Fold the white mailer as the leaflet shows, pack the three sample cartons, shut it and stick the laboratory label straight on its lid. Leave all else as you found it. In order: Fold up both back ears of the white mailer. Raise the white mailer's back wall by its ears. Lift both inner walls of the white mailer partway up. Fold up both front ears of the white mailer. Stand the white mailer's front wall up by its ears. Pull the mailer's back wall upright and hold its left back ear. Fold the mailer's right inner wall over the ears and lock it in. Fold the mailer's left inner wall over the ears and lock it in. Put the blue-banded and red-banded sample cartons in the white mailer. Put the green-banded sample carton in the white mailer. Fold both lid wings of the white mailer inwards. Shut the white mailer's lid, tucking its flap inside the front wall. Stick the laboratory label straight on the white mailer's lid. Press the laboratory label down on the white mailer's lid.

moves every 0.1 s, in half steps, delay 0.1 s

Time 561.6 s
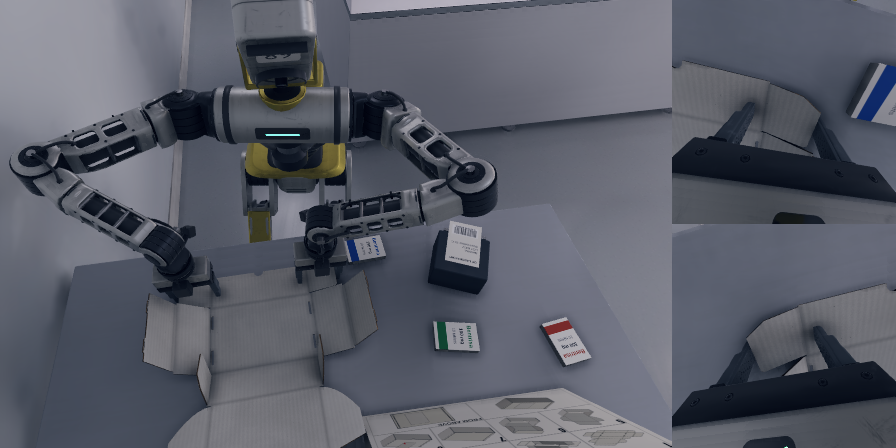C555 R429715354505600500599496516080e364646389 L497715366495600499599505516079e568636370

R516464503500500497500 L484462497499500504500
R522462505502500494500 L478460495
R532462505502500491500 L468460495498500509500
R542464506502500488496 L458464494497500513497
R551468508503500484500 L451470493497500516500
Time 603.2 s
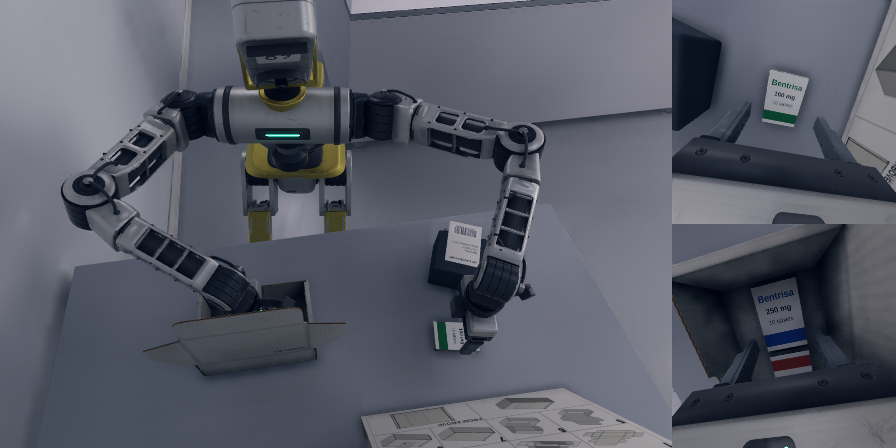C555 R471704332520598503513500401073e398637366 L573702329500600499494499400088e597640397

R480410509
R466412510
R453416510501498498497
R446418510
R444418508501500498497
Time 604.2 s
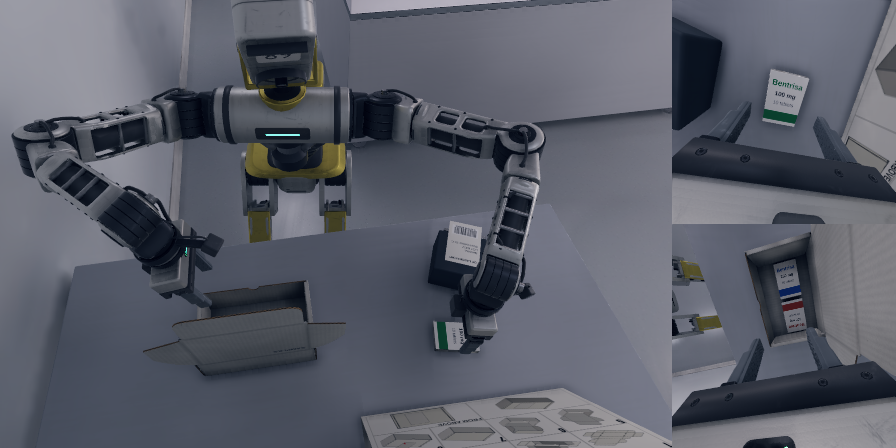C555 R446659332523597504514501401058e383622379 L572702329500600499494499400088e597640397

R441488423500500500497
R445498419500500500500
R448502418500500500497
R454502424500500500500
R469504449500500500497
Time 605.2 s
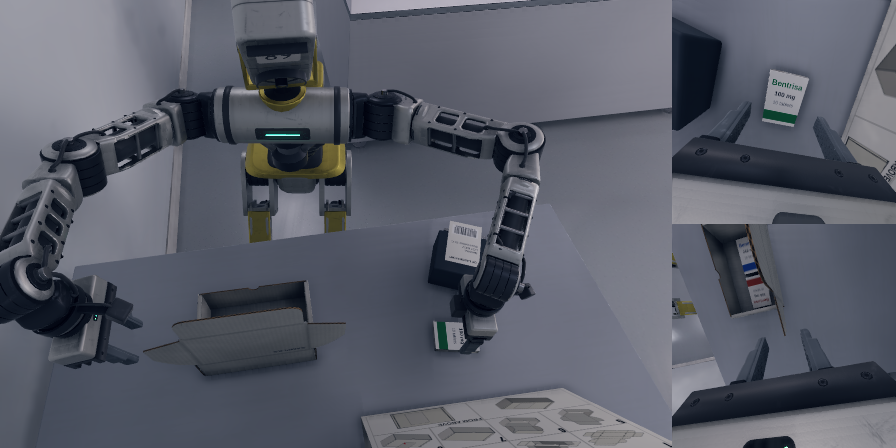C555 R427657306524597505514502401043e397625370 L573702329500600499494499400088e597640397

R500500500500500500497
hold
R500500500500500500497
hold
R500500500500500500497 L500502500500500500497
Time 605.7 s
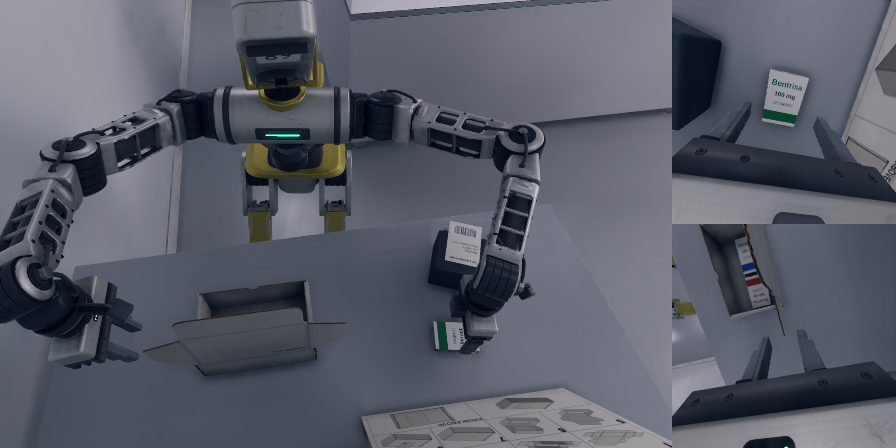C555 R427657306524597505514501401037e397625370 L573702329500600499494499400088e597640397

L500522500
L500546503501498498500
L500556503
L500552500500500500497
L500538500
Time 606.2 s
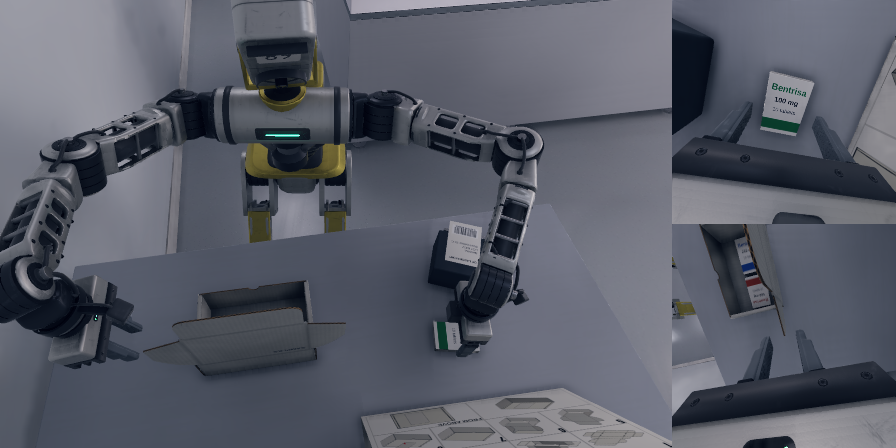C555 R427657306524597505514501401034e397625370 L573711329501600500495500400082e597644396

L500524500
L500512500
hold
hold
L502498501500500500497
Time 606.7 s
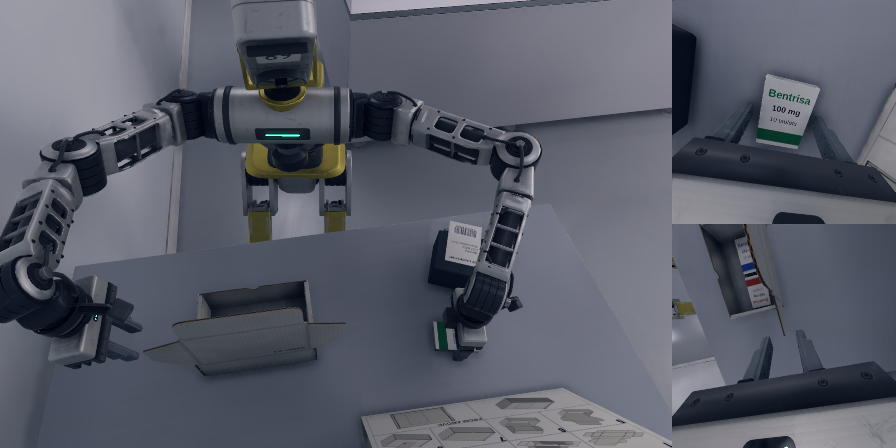C555 R427657306524597505514501401034e397625370 L573716329500600500495500400082e597645395

hold
L500500500500500500497
L498500499500500500497
L500500500500500500497
L500500500500500500497
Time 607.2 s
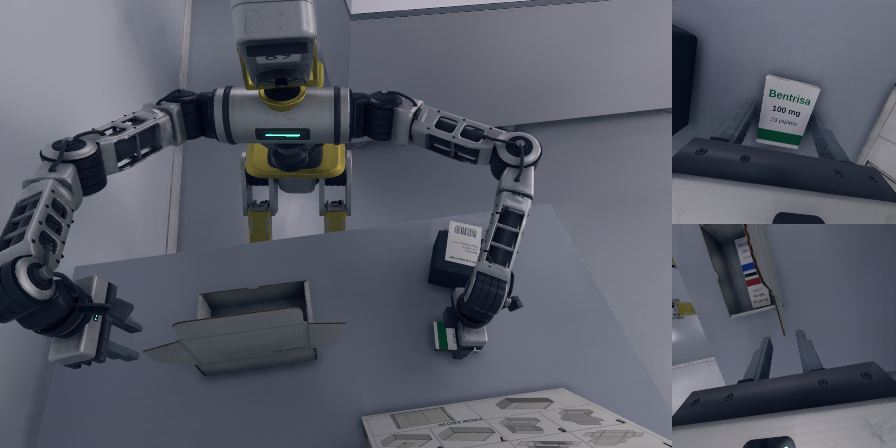C555 R427657306524597505514501401034e397625370 L573716329500600500495500400075e597645395

L500500500500500500497
L500500500500500500497
L500500500500500500497
L500500500500500500497
L500500500500500500497
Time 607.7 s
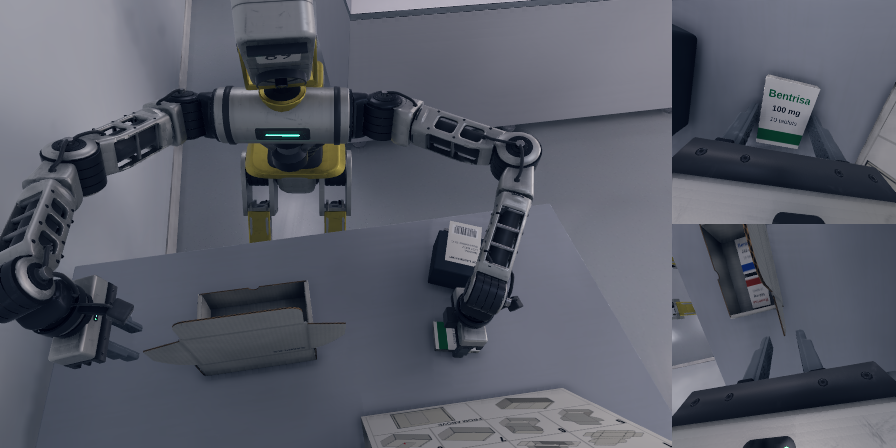C555 R427657306524597505514501401034e397625370 L573716329500600500495500400067e597645395

L500500500500500500497
L500500500500500500497
L500500500500500500497
L500500500500500500497
hold
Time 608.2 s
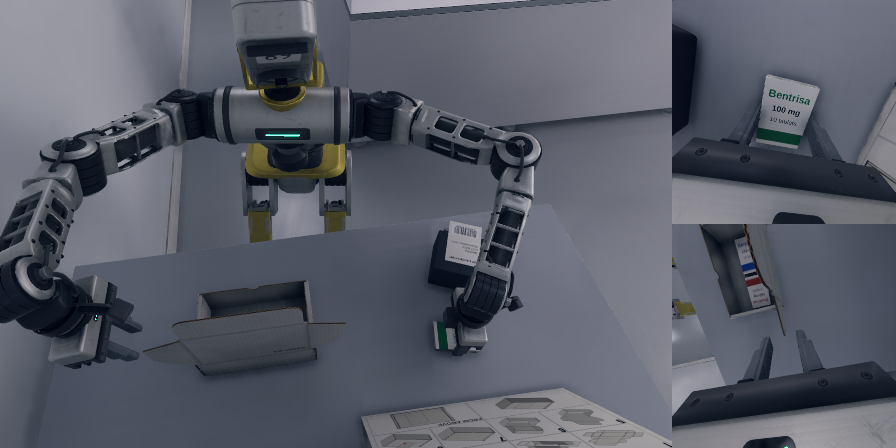C555 R427657306524597505514501401034e397625370 L573716329500600500495500400061e597645395

L496488502500498500497
L485458503e499480502
L462440505e496472499
L429448511500498500497e487474487
L405464515502494501500e479480475
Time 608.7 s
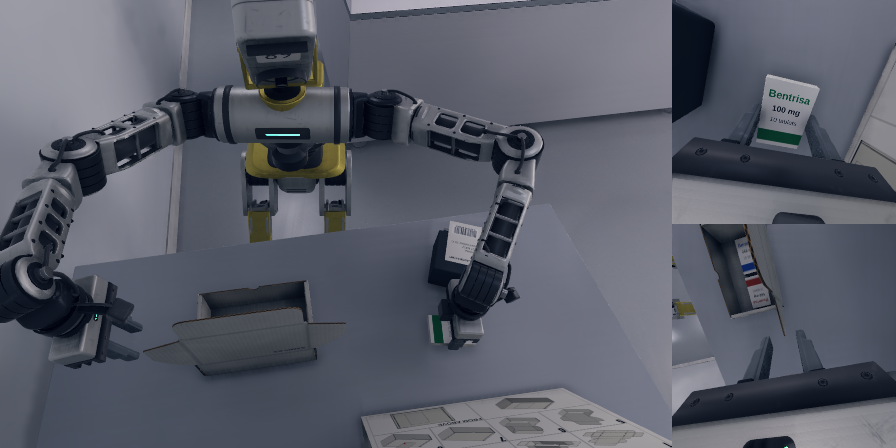C555 R427657306524597505514501401034e397625370 L564706331500600500496500400061e596640395

L398470517502494501500e476480473
L397470519500496500500e470478467
L397470519500496500500e462478461
L398470517500494500500e458476460
L398468517500494500500e452472461
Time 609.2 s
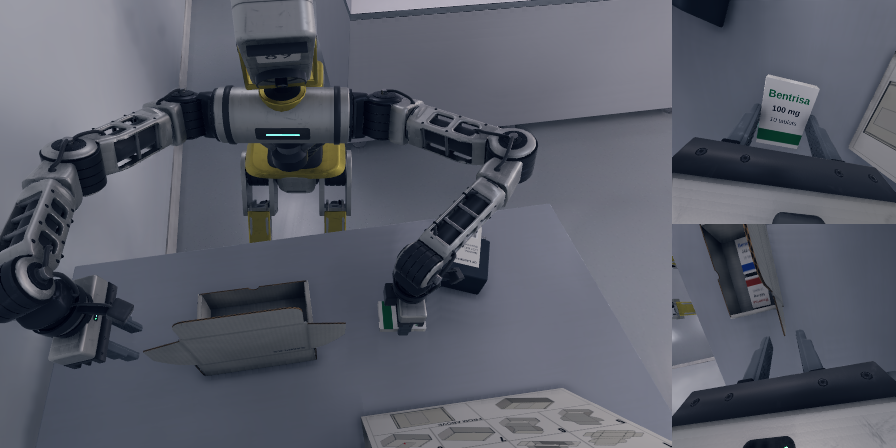C555 R427657306524597505514501401034e397625370 L536697335501600500502500400061e587634385

L396470516502494501500e445472460
L395472515e441478459
L396476510499496502500e432476460
L395482505499494502500
L393488498500494500500
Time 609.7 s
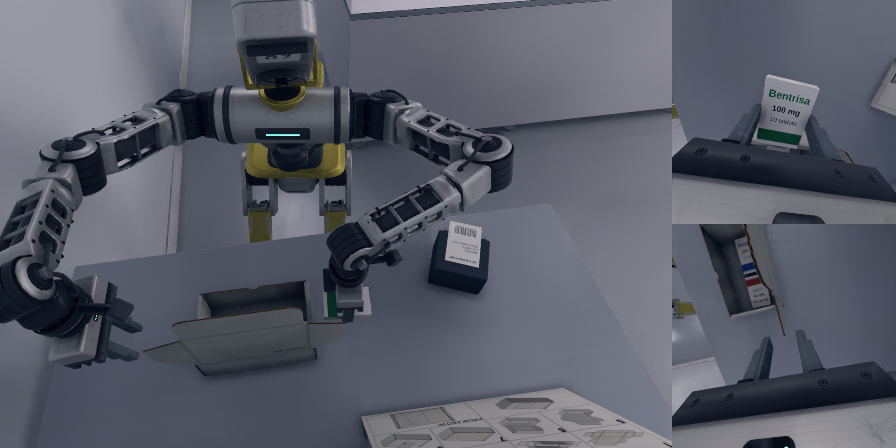C555 R427657306524597505514501401034e397625370 L507690338501600499507499400061e569627374

L393498492502494501500
L393502485e406498467
L393504482499496502500e401500473
L396506482500494500500e398508479
L399506482500494500500e398514486
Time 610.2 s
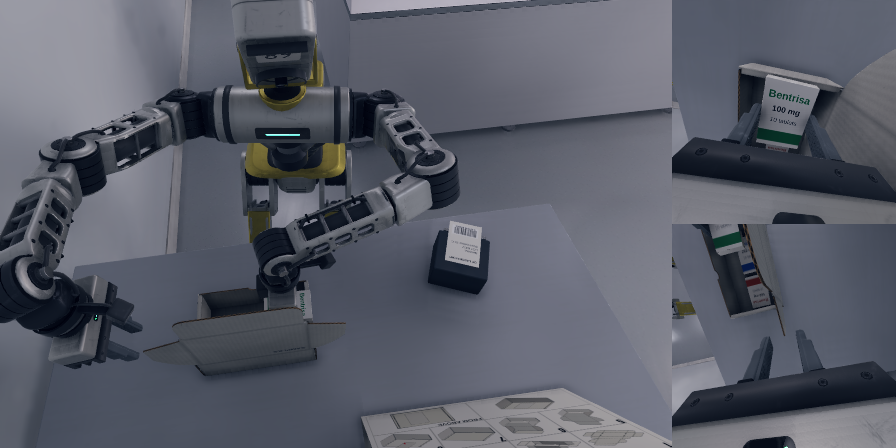C555 R427657306524597505514501401034e397625370 L474691334501600501513501401061e542627365

L415506484499496502500e413514493
L452504492
L485502496
hold
hold
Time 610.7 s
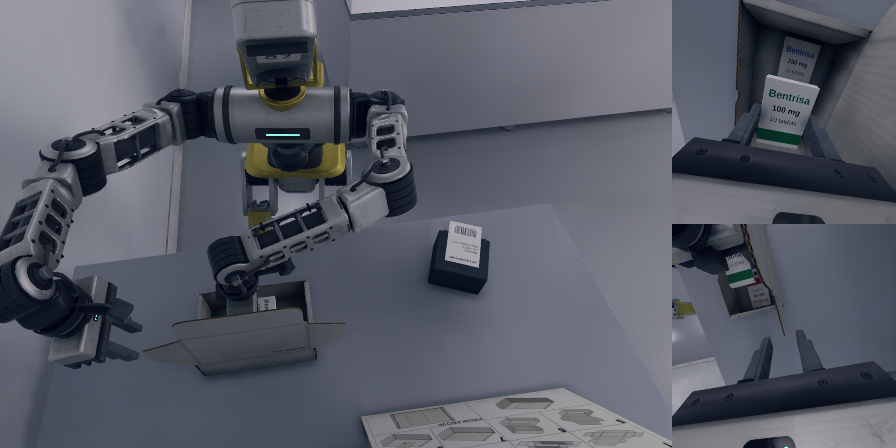C555 R427657306524597505514501401034e397625370 L465691332500600500514500401061e529630364

L501528496
L502556491
L503566490
L502560491
L501552496e495522496
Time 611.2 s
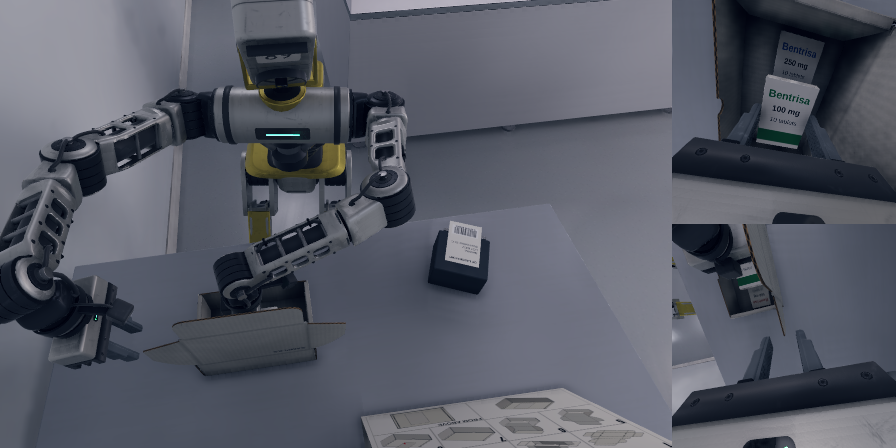C555 R427657306524597505514501401034e397625370 L466706330500600500514500401061e529637362

L500542500
L500526500
L500516500500498500512
L500508500
hold
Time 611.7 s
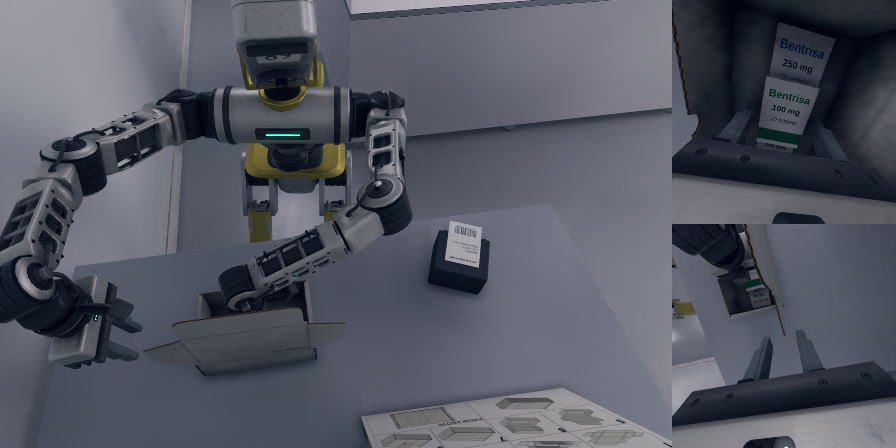C555 R427657306524597505514501401034e397625370 L466711330500600500515500401073e528640362

hold
L500492500
L499458504
L501420508499500502497
L514406511499500504500e528446510
L533414514499500507497e552450512
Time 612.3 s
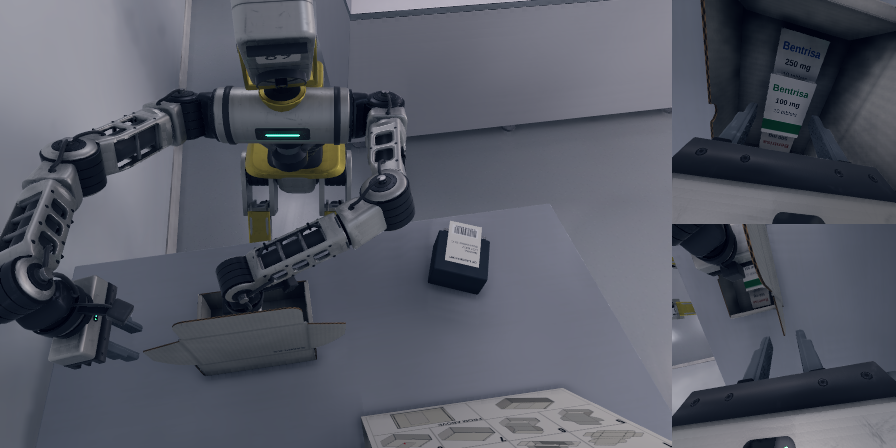C555 R427657306524597505514501401034e397625370 L466699332499600499514499401070e532632363

L563438515499500514500e597468515
L587462517499500523497e630486521
L598472516498500527500e643500534
L598474516497500526497e638510546
L598474516497500526500e629520557
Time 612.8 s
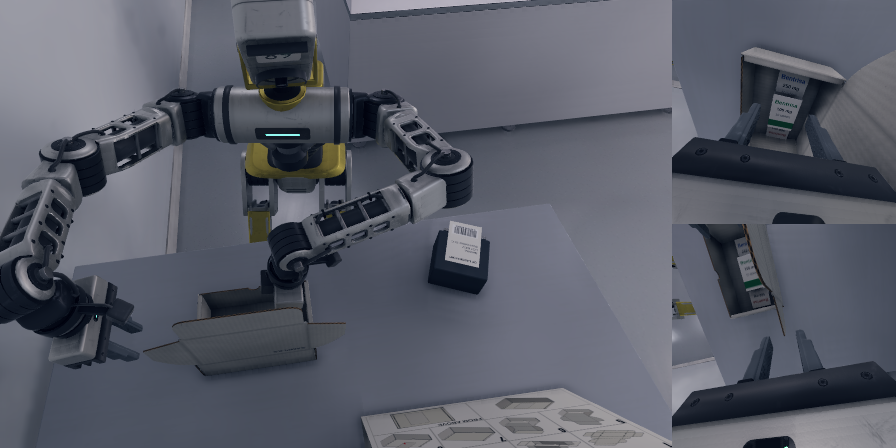C555 R427657306524597505514501401034e397625370 L489685337478598496515500401061e565629371

L599474514498500527497e620526568
L599472509500500528500e605530573
L591466497499500530497
L571458467497500532500
L548452436497500532497
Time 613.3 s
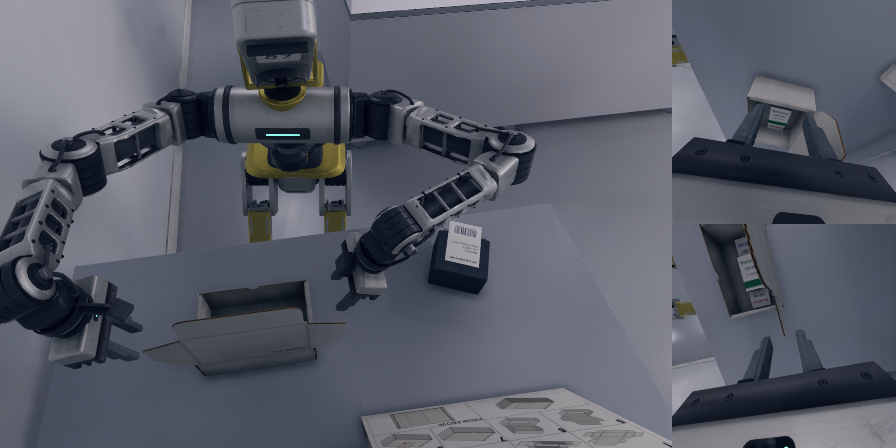C555 R427657306524597505514501401034e397625370 L512677337455589494515501401055e591637389

L520452416497500529500
L503458414497500526497
L499474445497500516500
L499490479498500506497
L498498496
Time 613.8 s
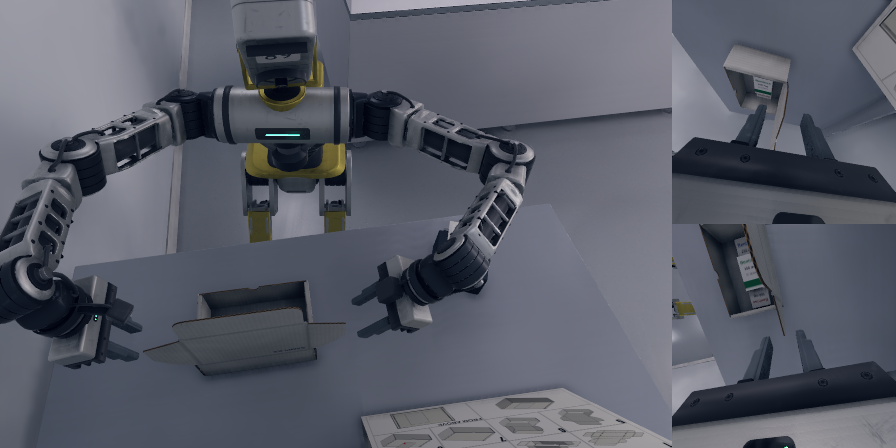C555 R427657306524597505514501401034e397625370 L517667320436577492514502401046e587639385

L498500499500500500497
hold
L500500500500498500497
hold
L500500500500500500497
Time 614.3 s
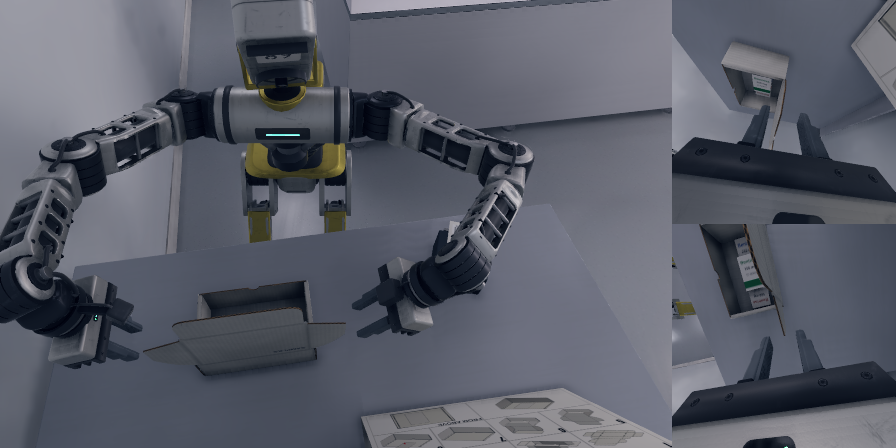C555 R427657306524597505514501401034e397625370 L516666319436576492514501401040e587640385

hold
L500502500500500500495
R506522505 L486518501e498496499
R514550509 L468540505500498500500
R515564507 L459548503
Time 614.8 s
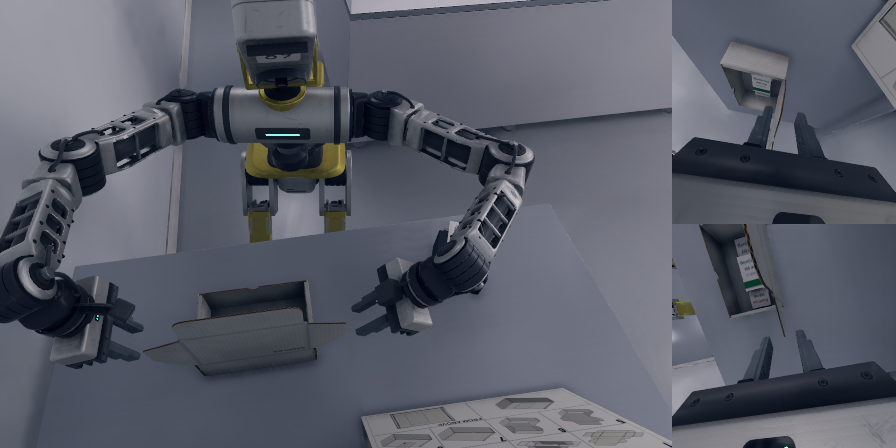C555 R428660307524597505514501401034e394627371 L514669320436576492515501401032e587640384

R515560504 L460548498
R510544503 L470536496
R506528502500500500466 L483522499500500500468
R504514501 L493510499
hold
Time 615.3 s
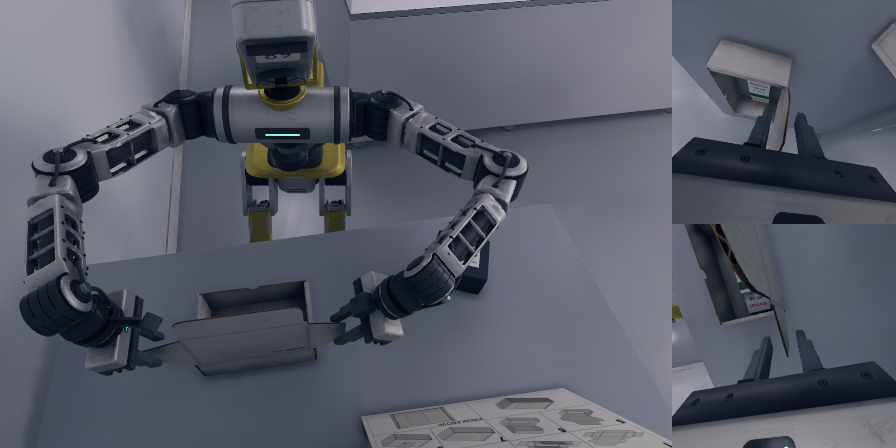C555 R431672308524597505514501401002e390631371 L506679319436577491515501401003e585643381

hold
L500502500500498500500
R500500503500510500500 L499502504500488500500
R498500509500526500500 L497502510501474498500
R498500512500536500500 L494502513500464500500
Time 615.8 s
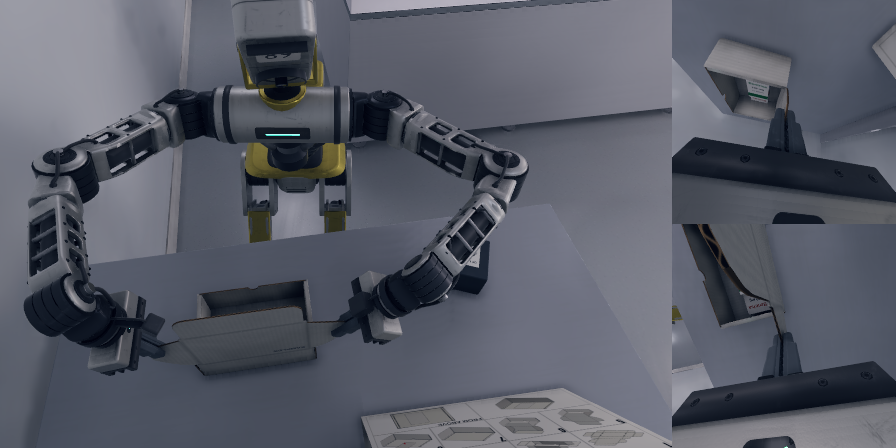C555 R431672309524597503508502400002e388631372 L506679320437577487521501402002e587642383

R501500511500538500500 L493502512498462499500e518474525
R502500510500538500500e479488519 L492502509498464499500e510474519
R502500510500538500500 L491502508500464500500
R504500508500538500500 L489502507500462500500
R503500505498538499500 L488502505498462499500
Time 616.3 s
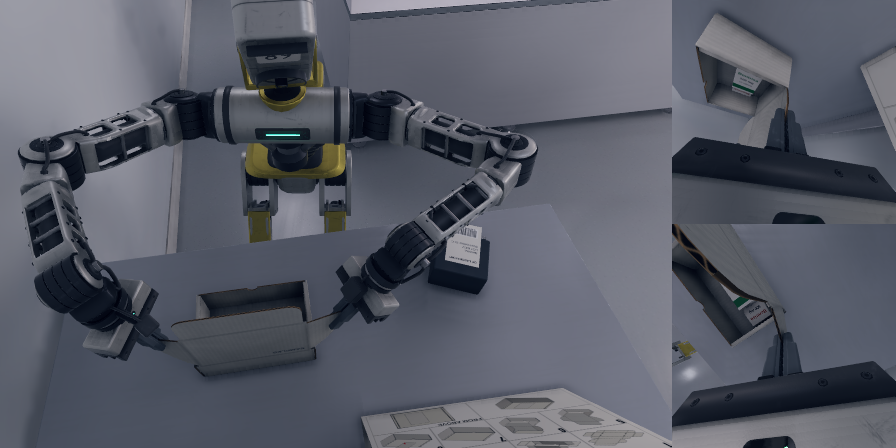C555 R431672312523597494473501404002e382629377 L504679323446577466554500416002e590636388

R505500504497538500500 L487502503498462499500
R506500502497538500500 L489502501498462499500
R506502502498538499500 L487502500498462499500
R506502502498538499500 L484502497498462499500
R506502499498538499500 L484504494498462499500e462472474
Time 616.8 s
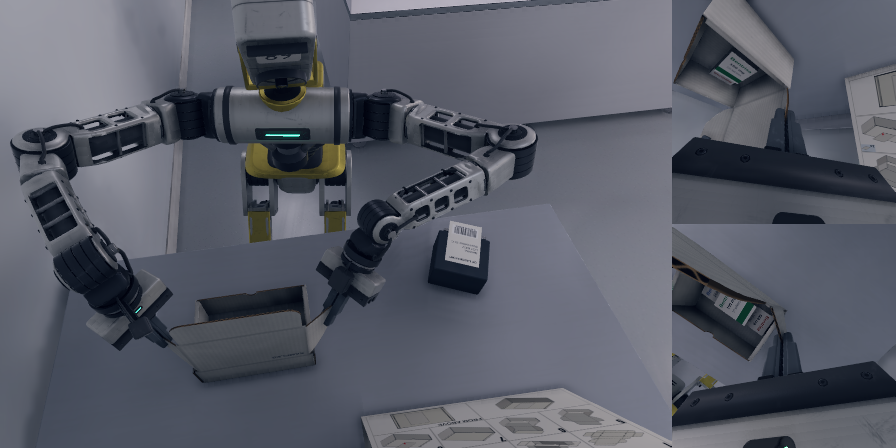C555 R433673313520597484440499420002e380627380 L501679324462576447580499440002e585630385

R507502498497538497500 L484504494497464500500
R508502496497538497500 L484504492497464500500
R509502495497536497500 L482504490497462500500
R510502490497536497500 L483504489497462500500
R510502490497538497500e514482499 L483504486497464500500
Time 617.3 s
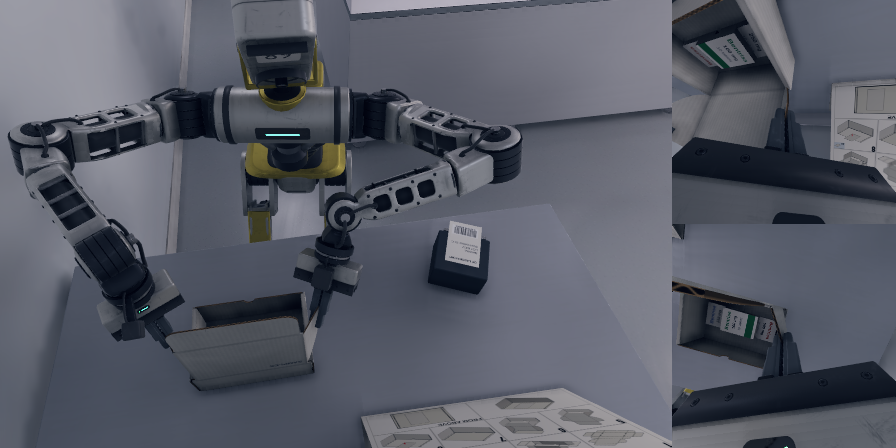C555 R435673312514596475416498446002e381624380 L496679322482573434596498472002e573625377

R510502490497538497500 L483506483496464502500
R510502488495536496500 L481506482496462502500
R509504486495536496500 L480506481496464502500e432494473
R510504485495536496500 L481508479495464503500e434496477
R508508491487530494500 L486512483486470501500
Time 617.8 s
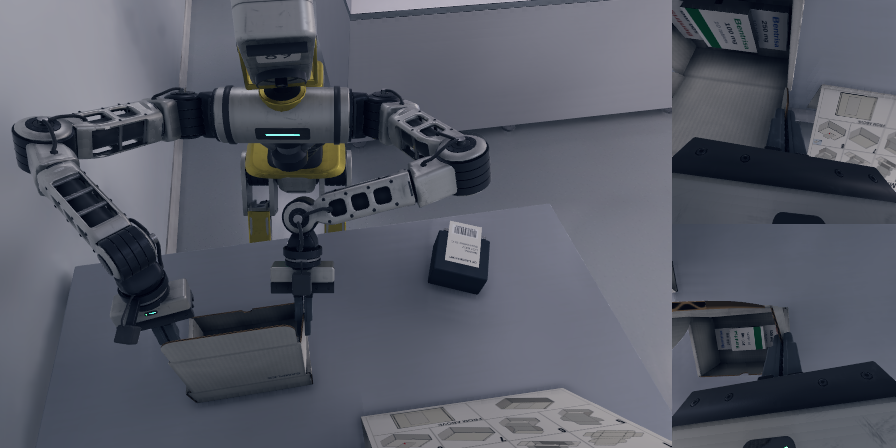C555 R438674308506594467402499482002e385621379 L491680317508569428599499510002e555623369

R501514498475522493500 L488518490474480500500
R496518505468510495500 L491522498468492497500
R494522508467498496500 L497524500468502495500
R490522510469488500500 L504524501471512492500
R488520508471482504520 L506522502473518488500e495510496
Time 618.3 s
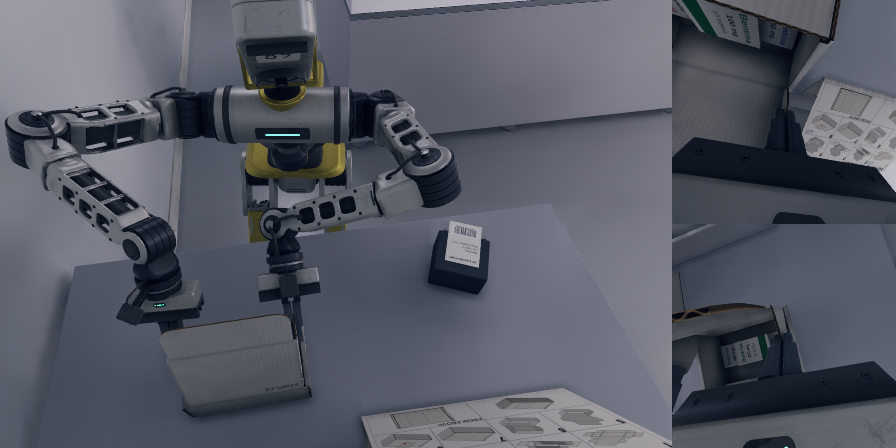C555 R437678309507582443401501488002e376623385 L489684316514548413599501516002e547627366

R492514506481486505500 L506516502482514490500e497504497
hold
R500502500500500500500 L501504498
R500500500
R494480516
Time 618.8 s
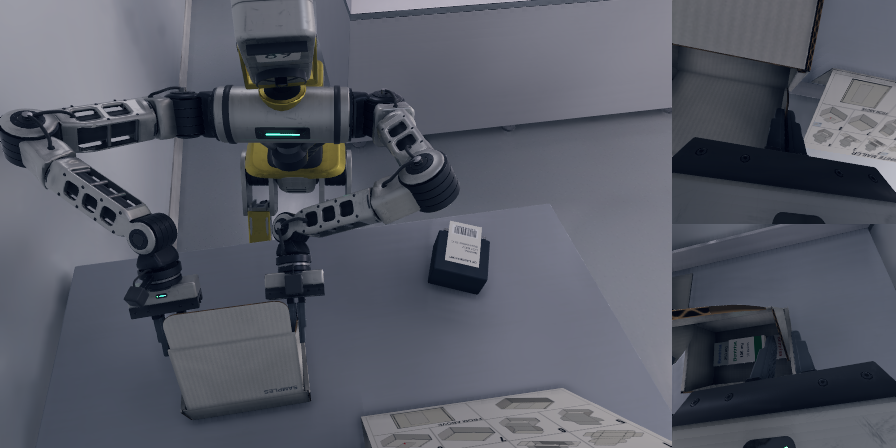C555 R436680310511575434402497480022e372625387 L490686316509537408600497508002e546628365

R491454539500498503506
R482446534505484512500
R471454513514466524511
R464464494517458532500
R465470486519456534505
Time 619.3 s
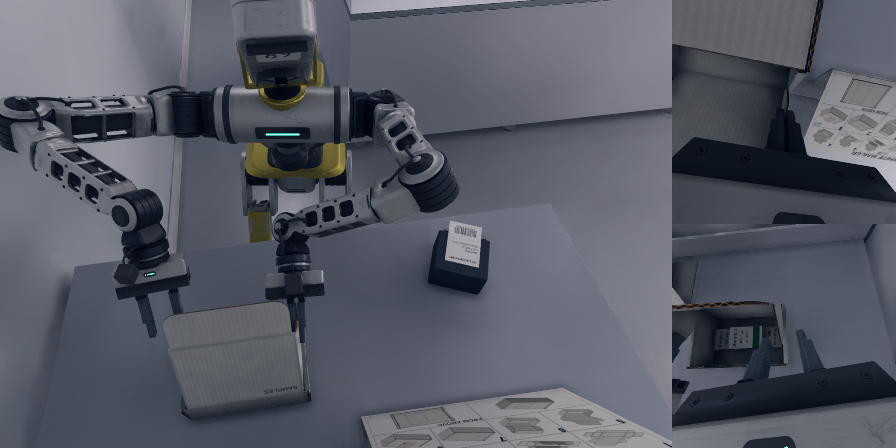C555 R431669316512580441408487464034e369621394 L490686316509537408600497508002e546628365

R470472483518454535500
R477472481516452534506
R488472477513450531500
R497470472510448529505e537484474
R505470468510448526500e543484470
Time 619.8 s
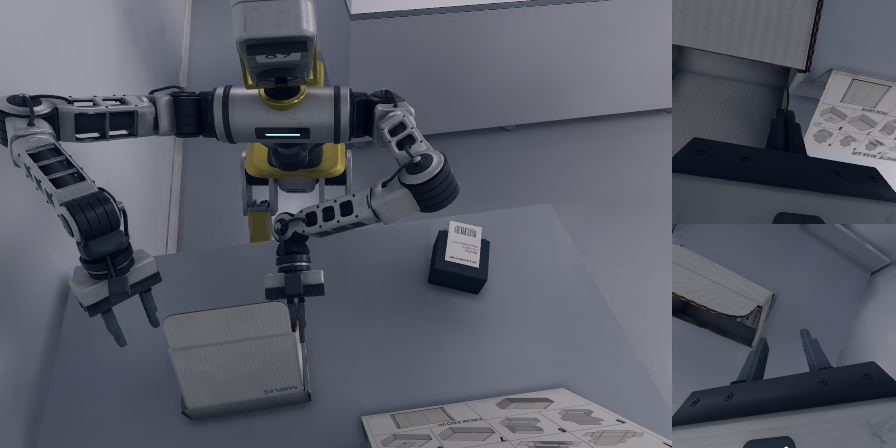C555 R425661311508590458440471426050e376618388 L490687316509537408600497508002e546628365

R512468466508446525505e546488466
R518468466507446524500e552490465
R522468467505446522505
R537470471505448522500
R552474478506450521500
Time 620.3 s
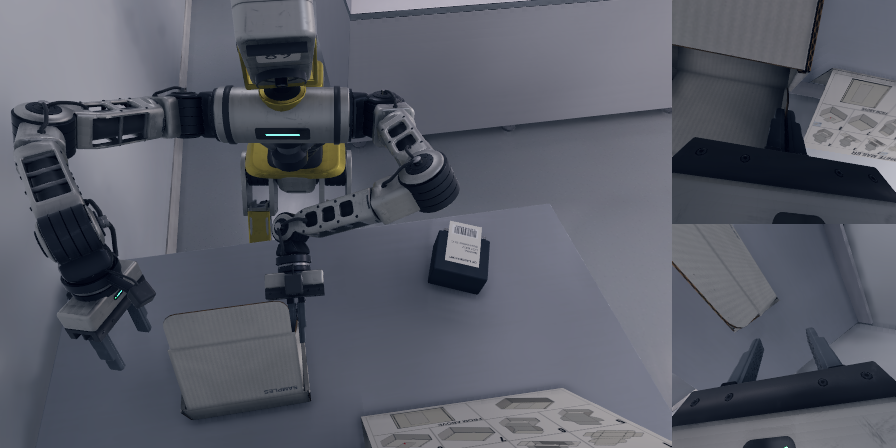C555 R429652302506595468491469405060e391615378 L490687316509537408600497508002e546628365

R572484492504466514500
R582496508501486506508
R573510524
R553522536500500500500
R529536537504500501500
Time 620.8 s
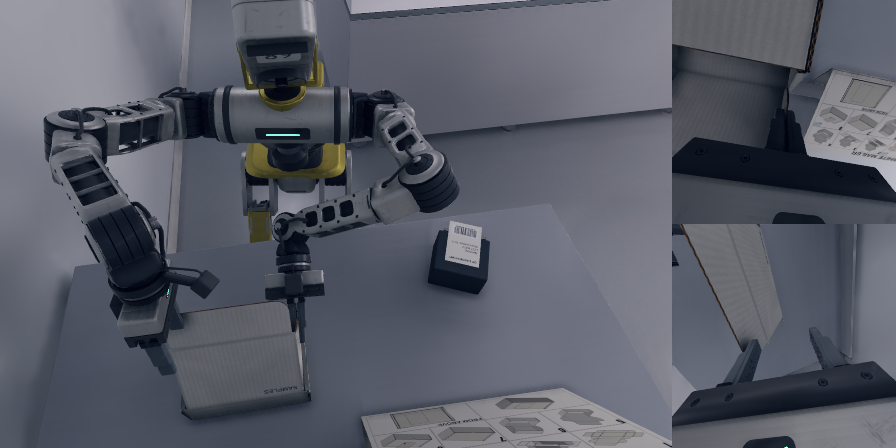C555 R448651304504596471513471405068e402613375 L490687316509537408600497508002e546628365

R509552536509500502500
R500566528517500501500
R499574517527500502491
R499572507533500504500
R500566500530500504487
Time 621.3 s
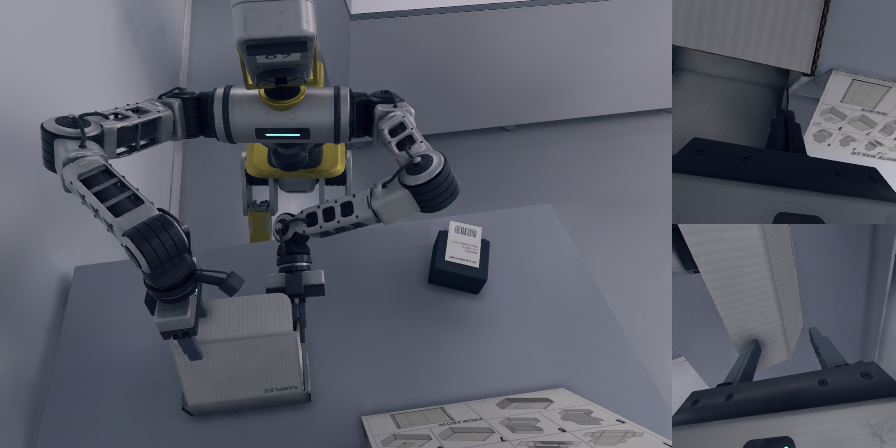C555 R450666311501600490514490402058e403619371 L490687316509537407600497509002e546628365

R499552494506500499500e506514489
R500536487470502496497e458494517
R499520489461502494500e444490524
R501514493473500496500
R499510494484500497500
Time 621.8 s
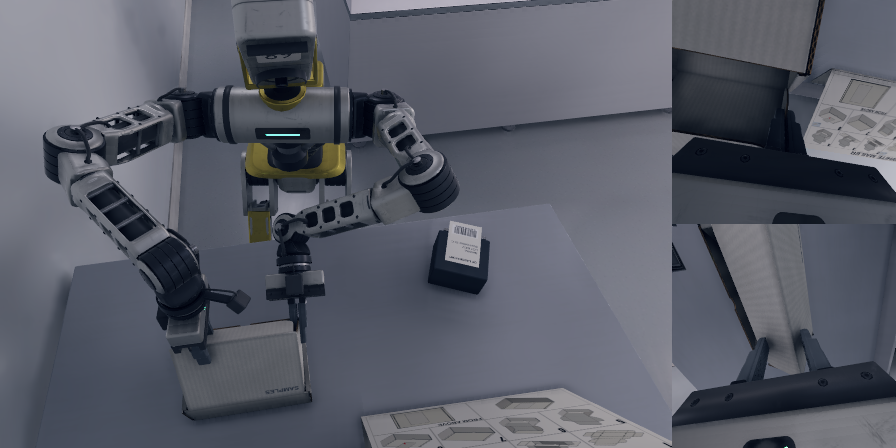C555 R450673310503597477513477404045e397619373 L490687316509537408600496509002e546628365

hold
hold
L500500500502502501518
hold
hold
